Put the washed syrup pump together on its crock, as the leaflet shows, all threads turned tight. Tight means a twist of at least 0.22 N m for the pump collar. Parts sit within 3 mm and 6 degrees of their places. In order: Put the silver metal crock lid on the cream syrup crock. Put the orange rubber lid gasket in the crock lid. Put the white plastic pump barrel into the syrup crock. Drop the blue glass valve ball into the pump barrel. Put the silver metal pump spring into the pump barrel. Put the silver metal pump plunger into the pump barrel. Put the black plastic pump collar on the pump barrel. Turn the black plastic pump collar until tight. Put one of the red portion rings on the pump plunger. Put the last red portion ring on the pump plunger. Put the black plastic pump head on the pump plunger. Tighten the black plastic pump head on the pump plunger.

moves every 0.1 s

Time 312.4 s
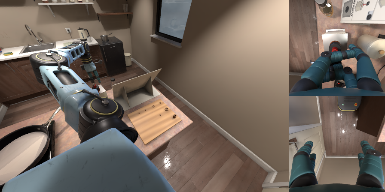C545 R623574232499600500447499585112t519434631i519566631m481566631r481434631e582506169 L410605400500600501560501420000t518538638i519530605m481507605r481473581e420542324 E558545

Lt500471498m500506395
Lt500468497m500520405
Lt500470498m500521408
L500501499m500523409
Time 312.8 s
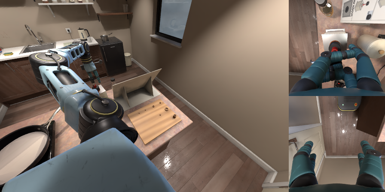C545 R623574232499600500447499585112t519434631i519566631m481566631r481434631e582506169 L410605400500600501560501420000t518538638i519530605m481506606r481473581e420542324 E558545

L500503499t500467496m500522408
L499506499t500467496m500521407
L499508498t500471498m500514398
L499508499t500472497m500505392
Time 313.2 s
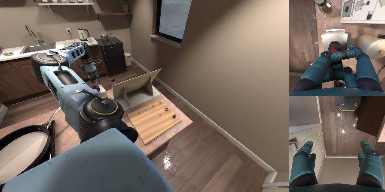C545 R623575233499600500447499585112t519434631i519566631m481566631r481434631e582506170 L410606401500600501560501420000t518538638i519530605m481507604r481473581e420542325 E558545

L499507499t500467496m500506393
L499507500t500468496m500503394
L498507500t500472498
L498508500t500473498m500501394
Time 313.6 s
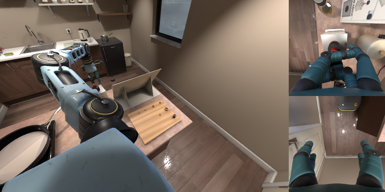C545 R623575233499600501447499585112t519434631i519566631m481566631r481434631e582506170 L410606401500600501560501420000t518537638i519530605m481508603r481473581e420543326 E558545

Lt500472497
L498508501t500472498m500500395
L498508501t500470498
L498509501t500467496m500500396
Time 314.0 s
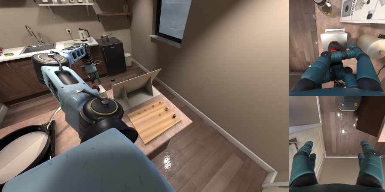C545 R623575233499600501447499585112t519434631i519566631m481566631r481434631e582506170 L410606401500600501560501420000t518538638i519530605m481508602r481473580e420543326 E558545

Lt500468497m500499396
L498509501t500470497
Lt500472498m500498397
hold
